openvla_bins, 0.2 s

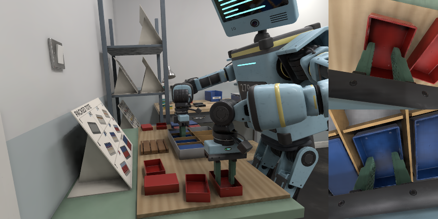R 94 140 979, 5 99 16, 13 16 -98, 30. L 182 211 576, 5 99 16, -100 6 -7, 30. Base. Camera 344, -5 -99 -16

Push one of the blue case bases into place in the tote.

128 131 128 128 128 128 69 128 128 128 128 128 128 70 128 128 128
